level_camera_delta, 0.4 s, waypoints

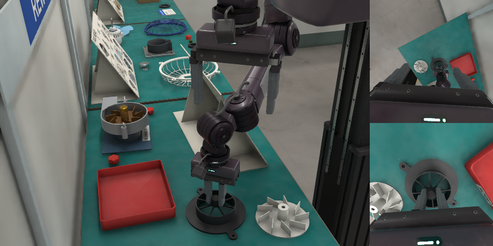R 50 686 793, 0 100 0, -92 0 39, 22. L 68 306 595, 0 100 0, -94 0 34, 110. Base. Camera 1514, -2 50 86, 100 4 0

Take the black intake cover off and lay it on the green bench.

R500503501500500500518 L500500500 B500500500
